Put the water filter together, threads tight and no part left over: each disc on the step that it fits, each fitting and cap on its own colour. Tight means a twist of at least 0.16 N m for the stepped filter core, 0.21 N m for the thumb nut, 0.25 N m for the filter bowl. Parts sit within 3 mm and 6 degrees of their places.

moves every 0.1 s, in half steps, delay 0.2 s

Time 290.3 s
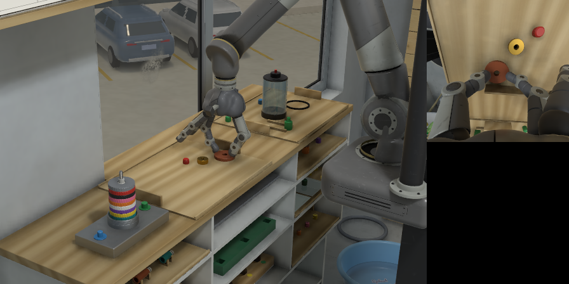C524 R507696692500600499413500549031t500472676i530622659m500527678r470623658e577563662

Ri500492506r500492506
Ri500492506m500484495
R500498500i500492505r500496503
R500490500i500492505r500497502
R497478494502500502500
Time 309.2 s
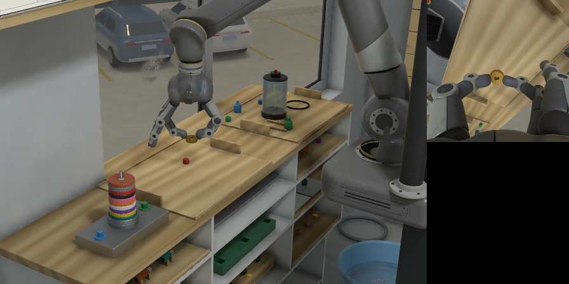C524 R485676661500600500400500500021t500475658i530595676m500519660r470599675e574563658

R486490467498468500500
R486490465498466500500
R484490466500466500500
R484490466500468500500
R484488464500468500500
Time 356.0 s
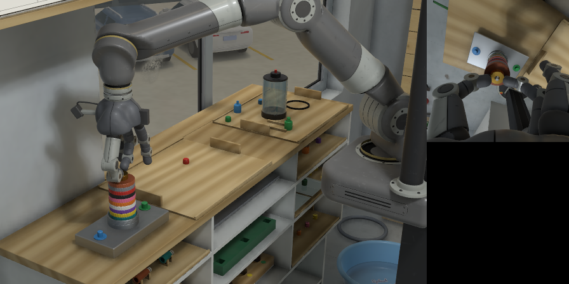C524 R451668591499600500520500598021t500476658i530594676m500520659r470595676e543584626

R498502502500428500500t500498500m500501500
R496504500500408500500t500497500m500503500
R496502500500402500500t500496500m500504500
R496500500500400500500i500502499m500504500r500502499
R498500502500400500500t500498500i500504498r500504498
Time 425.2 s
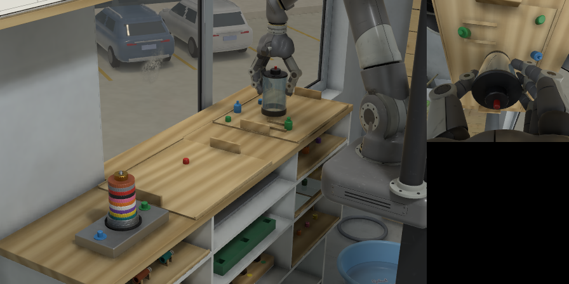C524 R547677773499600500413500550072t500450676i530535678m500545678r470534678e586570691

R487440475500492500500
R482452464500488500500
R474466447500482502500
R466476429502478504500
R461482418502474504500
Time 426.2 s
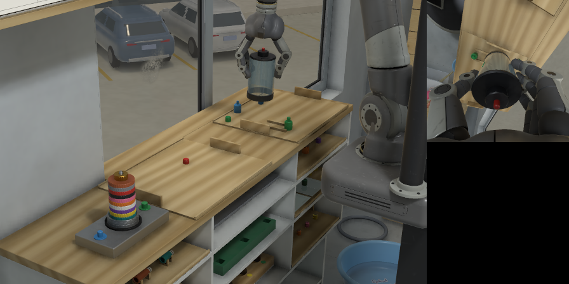C524 R533657746496600503402495520072t500450676i530535678m500545678r470534678e593560668

R460488414504472504500
R460488410504472502500
R460486410504472502500
R458484414504472504500
R458486412504470504500
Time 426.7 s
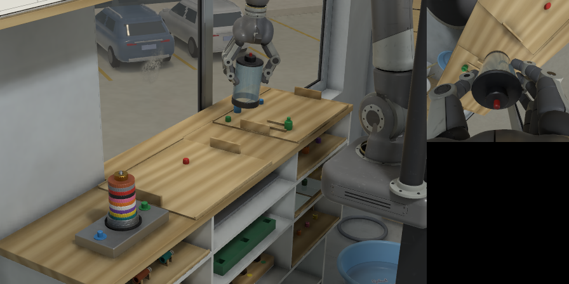C524 R523653721492600505401492493072t500450676i530535678m500545678r470534678e599557655

R458490410504468502500
R458494412506466501500
R458494416506466501500
R461490418506466501500
R463488420506466501500
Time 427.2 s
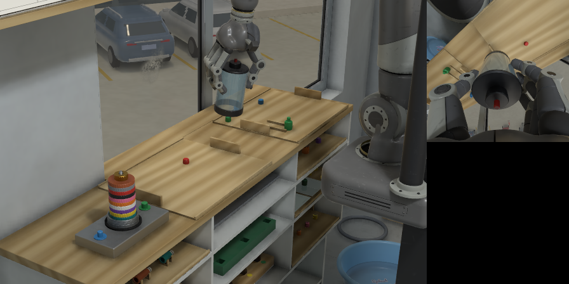C524 R511650696488599508408492463072t500450676i530535678m500545678r470534678e604556646

R467488421506466501500
R469490425506464501500
R470490427508464501500
R468492427508466501500
R465492425508466501500
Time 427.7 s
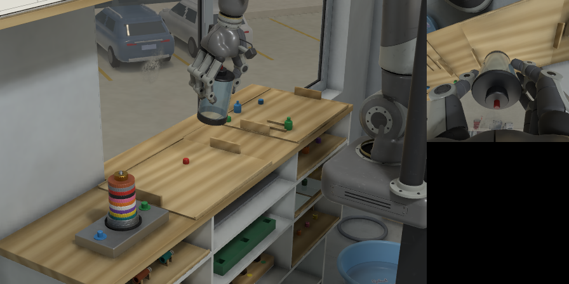C524 R501648674484598510425495434072t500450676i530535678m500545678r470533678e606556643

R463492426508466501500
R459492424508466501500
R459492424508466499500
R461492426508466499500
R466492431508468499500
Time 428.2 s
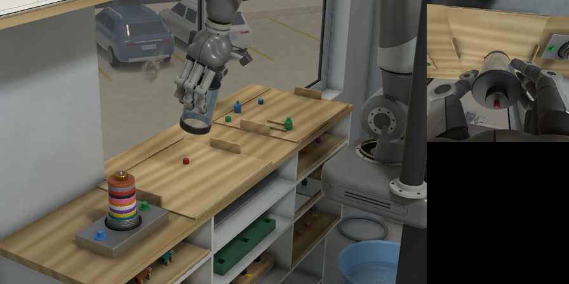C524 R491646650479597513454502411072t500450676i530535678m500545678r470533678e600557645

R470494433508468499500
R469498435508468497500
R469498441508470497500
R468498447506472497500
R468498447506472497500e449512516
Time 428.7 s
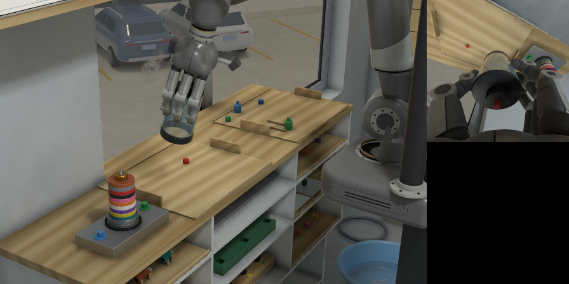C524 R483644633478596514481510402072t500450676i530535678m500545678r470533678e592558647

R468498447508470497500
R468498447506470495500
R469498441506472495500
R470498445508472497500
R472498447506472497500
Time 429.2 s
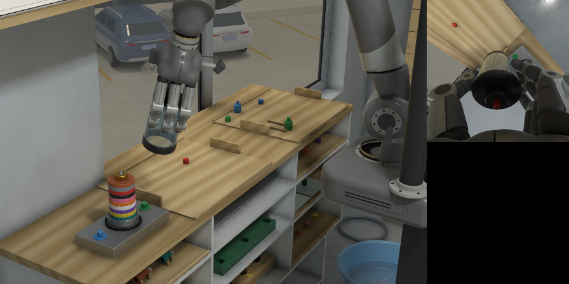C524 R473644616478596514513517402072t500450676i530535678m500545678r470533678e574562650

R472498445504476498500
R470498445504480498500
R470500451504484498500
R475500459502488500500
R478500462502490500500
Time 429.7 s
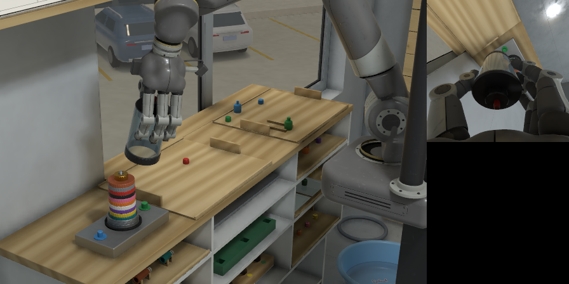C524 R465644601478596514535522409072t500450676i530535678m500545678r470533678e560569646

R480500462502492500500
R480500464502492500500
R481498470502494500500
R483498478500496500500
R486500483500496502500
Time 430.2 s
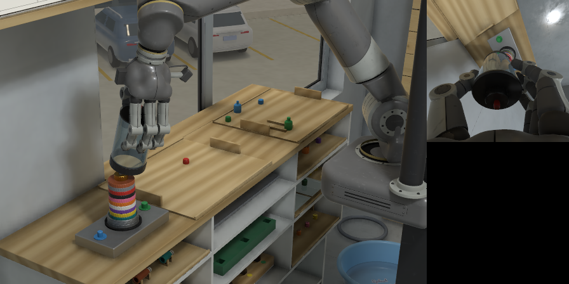C524 R460644591478596515543523413072t500450676i530535678m500545678r470533678e553573642

R493500489500496502500
R497498494
hold
R500498500
hold
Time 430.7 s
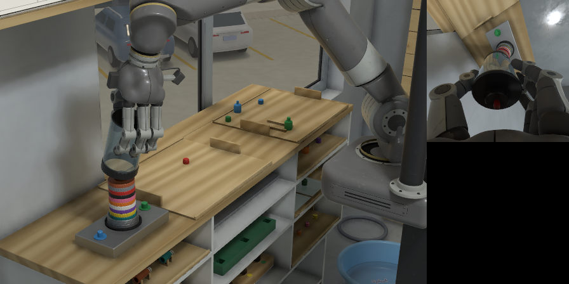C524 R456644586477596514546524414072t500450676i530535678m500545678r470533678e550576639

hold
R500498500
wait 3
R502502500
R502506500500500498500
R502508502
R500510502500500498500
R500510500
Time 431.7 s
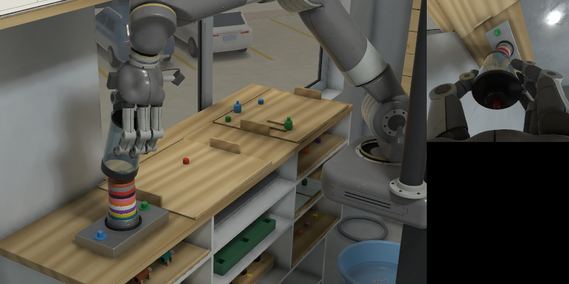C524 R457645586477596514546523414072t500450676i530535678m500545678r470533678e549576639

R500510500498500498500
R500510500
R498508502498500498500
R498510502
R498510502498500496500
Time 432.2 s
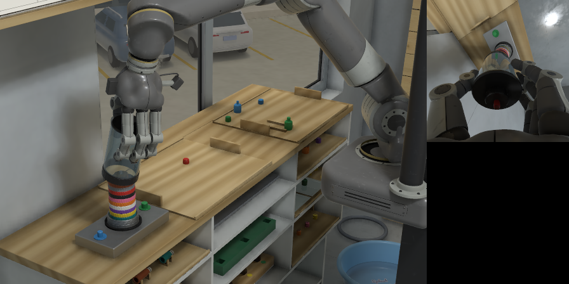C524 R456648586479597513546522414072t500450676i530535678m500545678r470533678e548577639

R500510502
R500510502498500498500
R500510500498500498500
R498508500500500496500
R498508502500500496500
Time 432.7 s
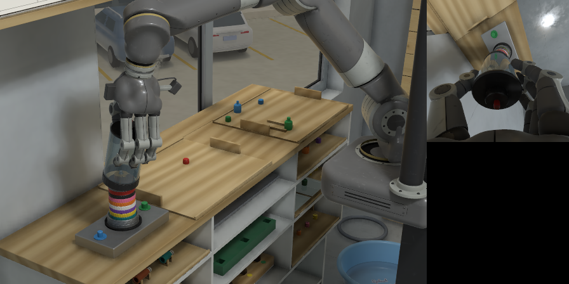C524 R456651587481598511547519414072t500450676i530535678m500545678r470533678e547578640

R498510502498500498500
R496508504498500498500
R498508502498500496500
R498508500498500496500
R496508502
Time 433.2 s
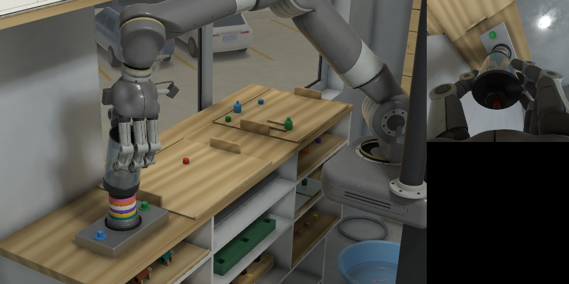C524 R455654587484598510547517413072t500450676i530535678m500545678r470533678e545580640

R496510504498498498500
R498510504498498496500
R498510502498500496500
R498510502498500496500
R500510502498500496500
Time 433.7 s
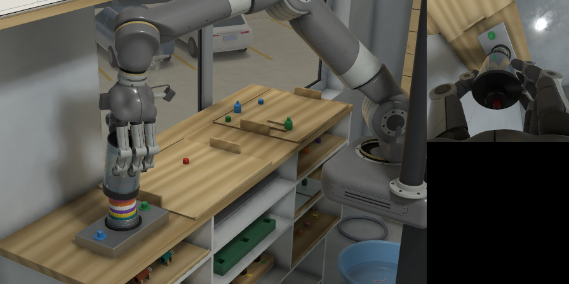C524 R454657588487599508548513414072t500450676i530535678m500545678r470533678e543582641

R500510502498500496500
R498510502498500496500
R498510502498500496500
R498508502498500496500
R498508500497500494500
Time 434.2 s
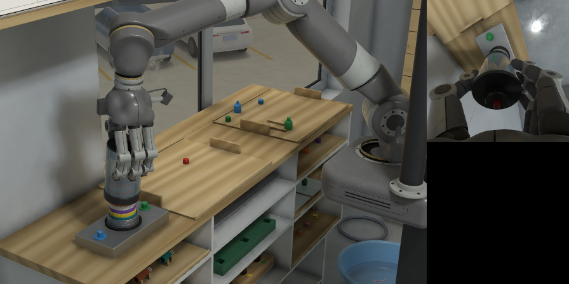C524 R454660588491599506549510413072t500450676i530535678m500545678r470533678e540584642

R496510500497500494500
R496510502498500496500
R496506504496500496500
R498506504496500496500
R498510502498500496500
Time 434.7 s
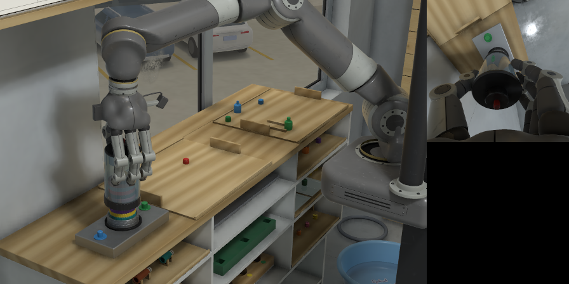C524 R453663589495600504549505413072t500450676i530535678m500545678r470533678e538586642

R498510500498500496500
R498508502498500496500
R498510504
R500510502500500498500
R500510500500500498500
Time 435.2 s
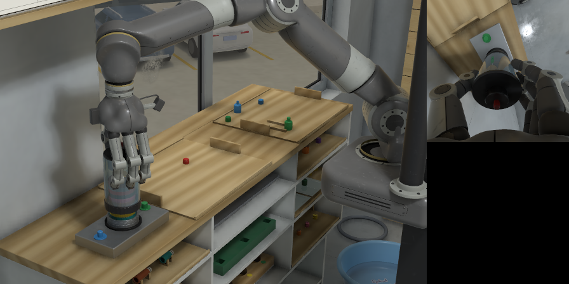C524 R452666589499600501549501413072t500450676i530535678m500545678r470533678e535589643

R498510502
R500510502
R500508502
R500506500
hold
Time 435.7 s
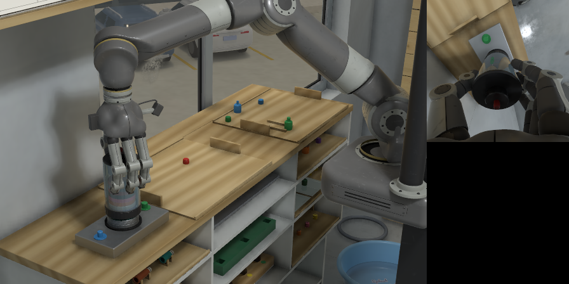C524 R452669590501600500549500413072t500450676i530535678m500545678r470533678e534590643

hold
hold
hold
R500498500498500498500
hold
R498500498
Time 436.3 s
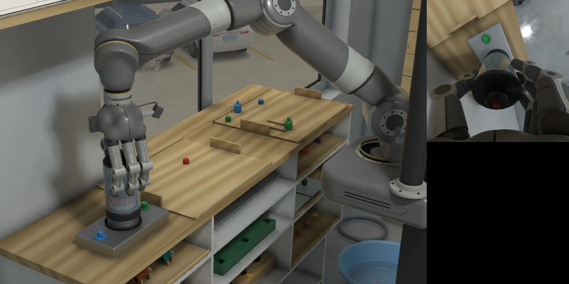C524 R452670589501600500549499413072t500450676i530535678m500545678r470533678e534591644

hold
hold
R500502500
hold
R500504500
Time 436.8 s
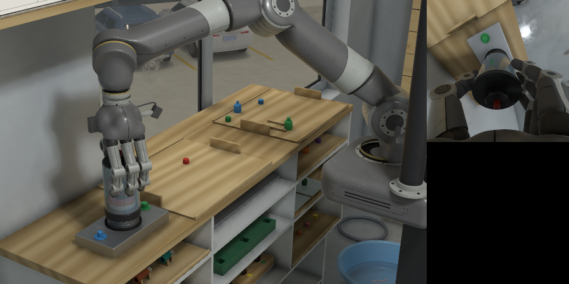C524 R452670589501600500549499413072t500450676i530535678m500545678r470533678e533591643

hold
R502502500
R502502500
R502502500
R500502500
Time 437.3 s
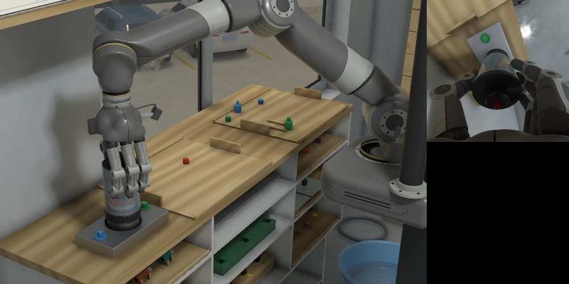C524 R452671589501600500549499413072t500450676i530534678m500545678r470533678e533591643

R500502498i500493499m500491499
R500504498
R500498500
hold
hold
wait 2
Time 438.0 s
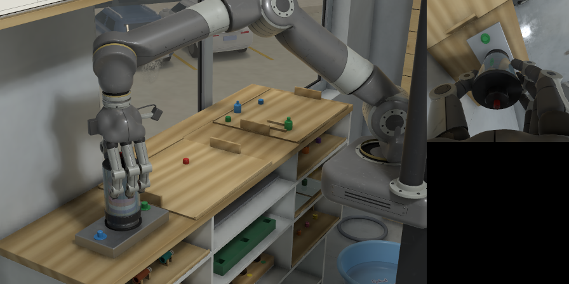C524 R452672589501600500549499413072t500450676i530534678m500545678r470533678e533591644

hold
R500500498500504500500
R500500498500514500500
R500502498500526502500
R500502498502538502500
R500502498502548500500
R500502500500558500500
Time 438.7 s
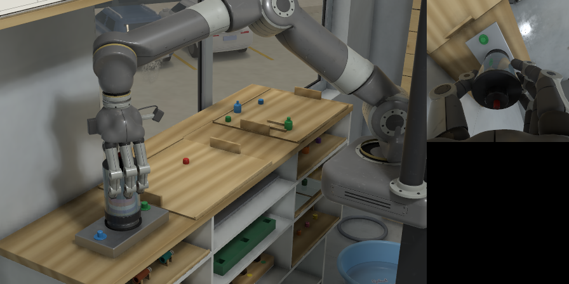C524 R452672589500600500536500407072t500450676i530534678m500545678r470533678e534591643

R500500500500564500500
R500500500500564500500
R500500500500564500500
R500502500500564500500
R500500500500564500500
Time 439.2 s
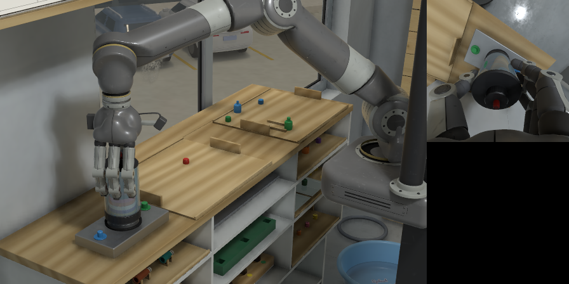C524 R451672589501600500485500401072t500450676i530534678m500545678r470533678e535590641

R500500500502562500500
R500500500502562500500
R500500500500564500500
R500500500500564500500
R502500500500564500500
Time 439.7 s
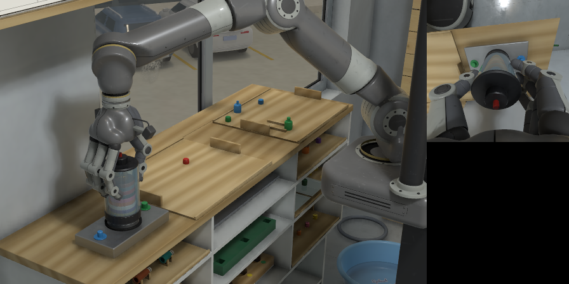C524 R450672589501600500430500428072t500450676i530534678m500545678r470533678e536589638

R502500500500564500500
R502502500500564500500
R502502500500564498500
R502500500500562498500
R502500500500562500500
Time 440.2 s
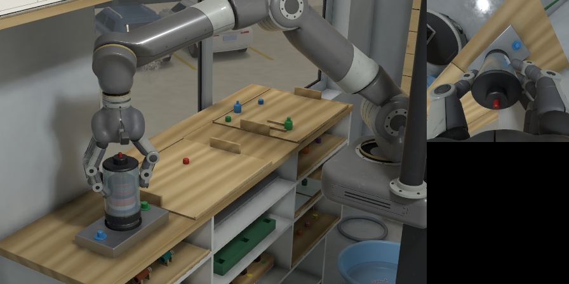C524 R450672590500600499401500483072t500450676i530534678m500545678r470533678e538587635

R502500500500564500500
R502502500500564498500
R502502500500564498500
R502500500500564500500
R502500498500564500500
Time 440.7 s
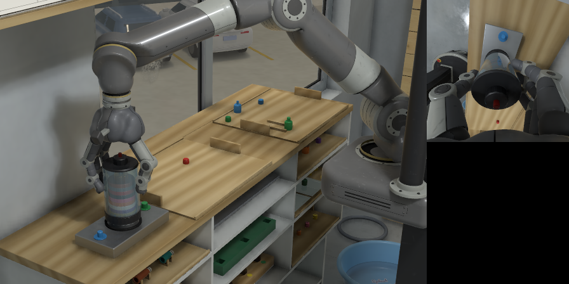C524 R450672591500600499410500544072t500450676i530534678m500545678r470533678e539586632

R502502498500564498500
R502502498500564498500
R502500498500562500500
R502500500500562500500
R502502498500562500500
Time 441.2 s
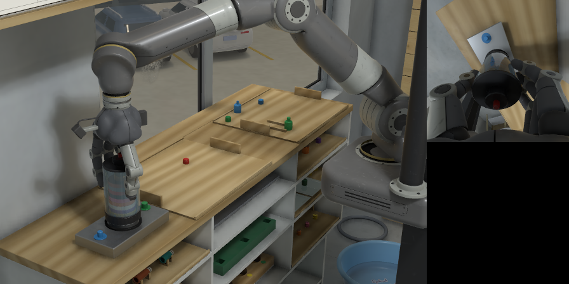C524 R451672591499600500459500591072t500450676i530534678m500545678r470533678e541586628

R502500498498558500500
R502500498498550500500
R500500498500536498500
R500500498500524498500
R500500498500512500500
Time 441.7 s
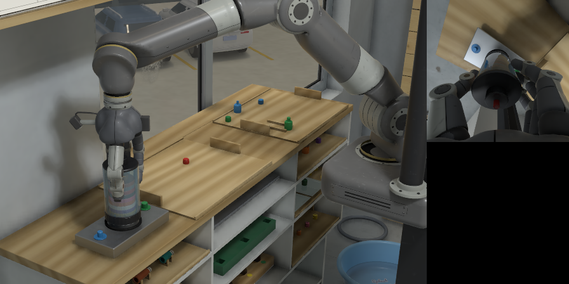C524 R451672591499600500508500600072t500450676i530534678m500545678r470533678e542585625

hold
hold
R500500500500500500500
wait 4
R500498500
hold
hold
R500500500498478500500t500513499m500493499r500493499
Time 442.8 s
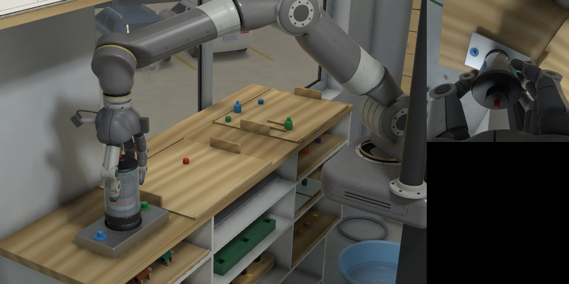C524 R451672591500600501520499598072t500450676i530534678m500545678r470534678e542585624

R498502498498452500500t500506500i500497500m500497500r500497500
R498502498498428500500t500499500i500501500m500501500r500501500
R498500498498410500500t500498500i500502500m500502500r500502500
R498502498500402500500t500497500i500503500m500503500r500503500
R498502500500400500500t500496500i500504500m500504500r500504500
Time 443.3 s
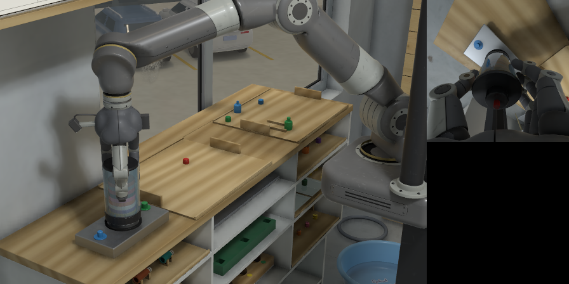C524 R451672591500600500478500597074t500449676i530536678m500547678r470535678e541586626

R498502500498402500500t500489500i500517500m500510500r500518500
R498500500498402500500i500519500m500510500r500525499
R500500500500400500500t500495500m500505500r500518500
R500500500500402500500t500501500r500507500
R500500500500402500500t500502500r500499500
